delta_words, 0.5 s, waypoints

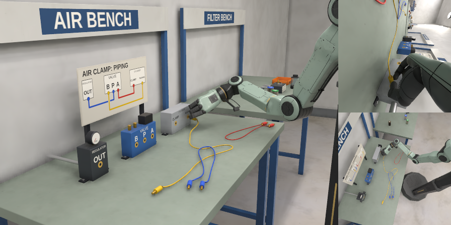R 93 451 1572, -73 57 38, -49 -4 -87, 1, tips 23 39 129, 25 65 131, 8 54 76, -14 52 67. Base. Camera 500, -1 26 96, 100 2 0

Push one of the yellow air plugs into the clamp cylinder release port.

R left 3 up 1 away 2 tipnear 3 ccw 1 tipright 6 close 1t501505497i500494497m500500501r500500500 B500500500
